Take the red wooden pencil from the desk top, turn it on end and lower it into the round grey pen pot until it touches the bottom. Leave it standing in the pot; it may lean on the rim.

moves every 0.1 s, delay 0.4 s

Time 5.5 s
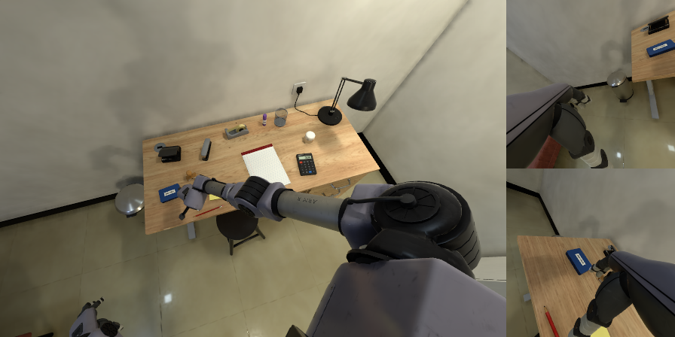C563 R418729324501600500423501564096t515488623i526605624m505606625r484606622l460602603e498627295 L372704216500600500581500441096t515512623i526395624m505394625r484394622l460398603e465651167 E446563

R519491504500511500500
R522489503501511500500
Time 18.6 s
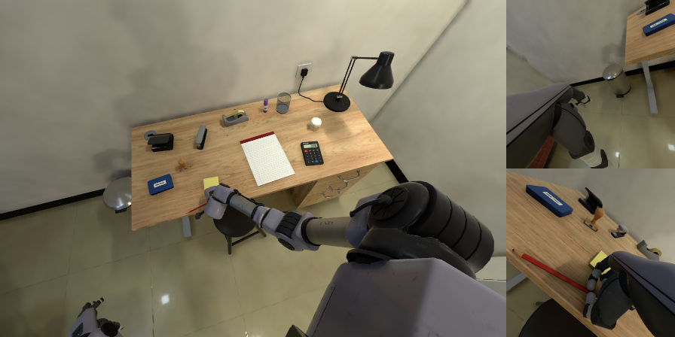C563 R452734323500600500462500593000t515536608i521553609m505545564r488542557l472539553e531650273 L378705213500600500581500441096t515512623i526395624m505394625r484394622l460398603e470652164 E446563

R499491502
R499491503
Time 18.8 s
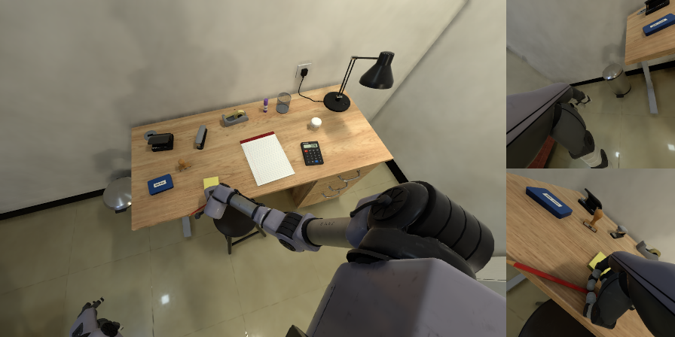C563 R452732323500600500462500593000t515537608i521553609m505545564r488542557l472539553e532650272 L378705213500600500581500441096t515512623i526395624m505394625r484394622l460398603e470652164 E446563

R500492503
hold
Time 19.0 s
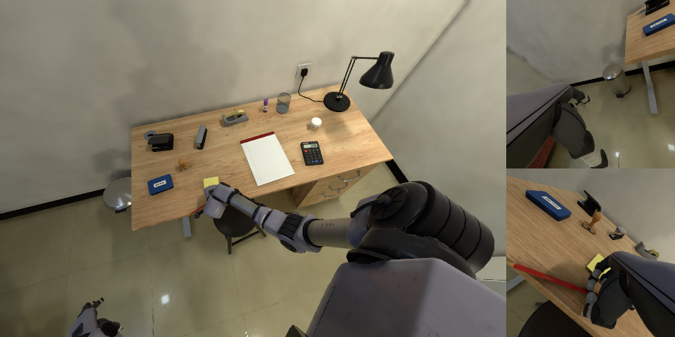C563 R452730323500600500462500593000t515537608i521553609m505545564r488542557l472539553e533651271 L378705213500600500581500441096t515512623i526395624m505394625r484394622l460398603e470652164 E446563

hold
R499500500
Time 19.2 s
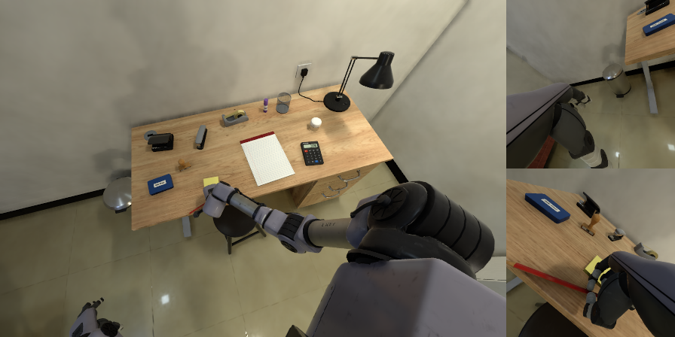C563 R451728323500600500462500593000t515537608i521553609m505545564r488542557l472539553e533651271 L378705213500600500581500441096t515512623i526395624m505394625r484394622l460398603e470652164 E446563

hold
hold
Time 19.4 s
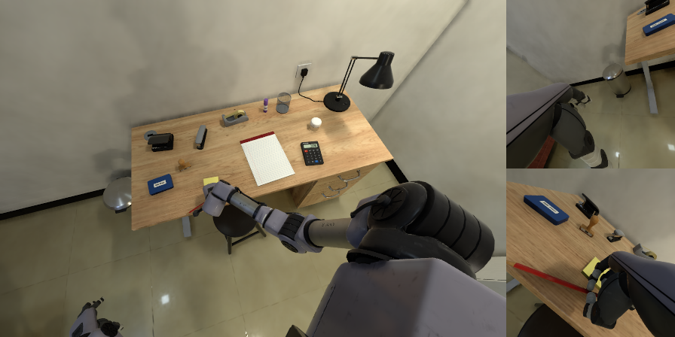C563 R451726324500600500462500593000t515537608i521553609m505545564r488542557l472539553e534651271 L378705213500600500581500441096t515512623i526395624m505394625r484394622l460398603e470652164 E446563

hold
B500496503
B499487510
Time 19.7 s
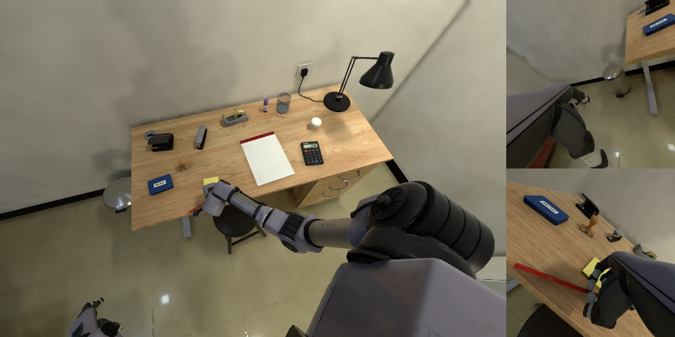C563 R451726324500600500462500593000t515537608i521553609m505545564r488542557l472539553e534651271 L378705213500600500581500441096t515512623i526395624m505394625r484394622l460398603e470652164 E446563

B498474519
B497462527
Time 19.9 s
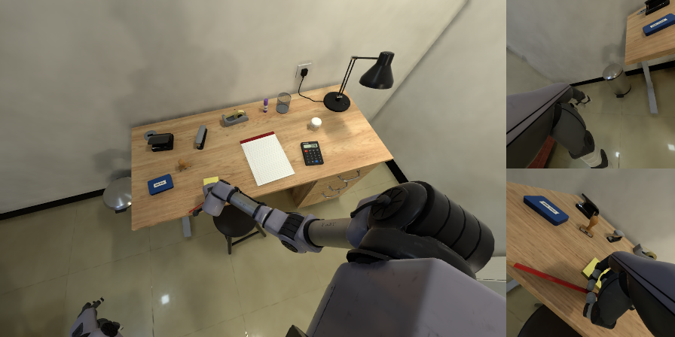C563 R451726324500600500462500593000t515537608i521553609m505545564r488542557l472539553e534651271 L378705213500600500581500441096t515512623i526395624m505394625r484394622l460398603e470652164 E446563

B497452534
B497443541
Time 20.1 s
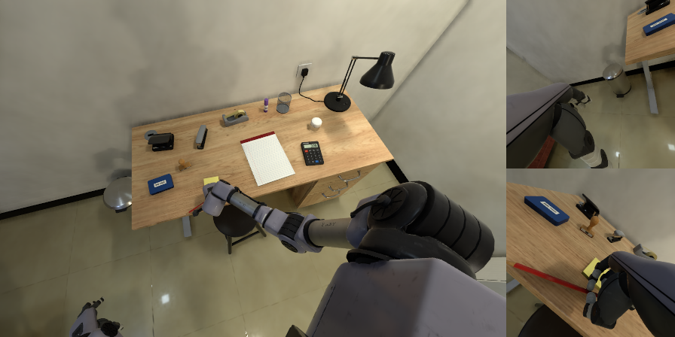C563 R451726324500600500462500592000t515537608i521553609m505545564r488542557l472539553e534651271 L378705212500600500581500442096t515512623i526395624m505394625r484394622l460398603e470652164 E446563

B497438546
B497435548
